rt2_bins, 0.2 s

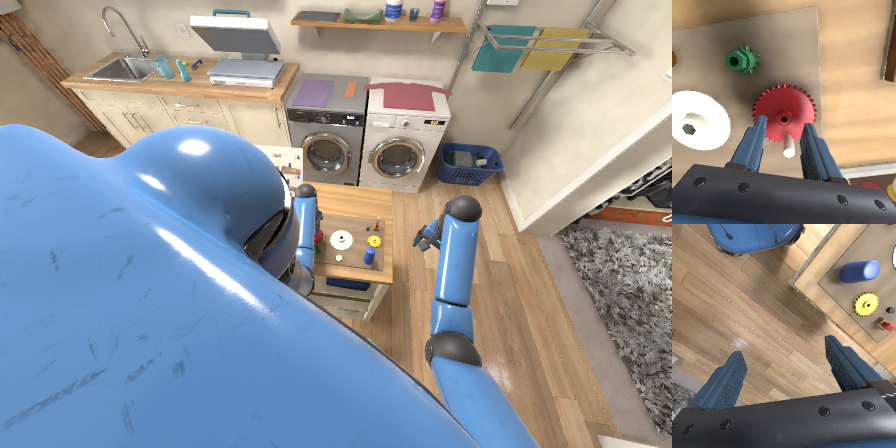R 524 92 238, 0 0 -100, 0 100 0, 94. L 361 519 67, 0 0 -100, -34 94 0, 42. Base. Camera 78 53 886, 38 42 -83, 74 -67 0

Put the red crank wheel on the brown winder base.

0 128 128 128 128 128 128 0 128 128 111 128 128 128 142 128 128 128
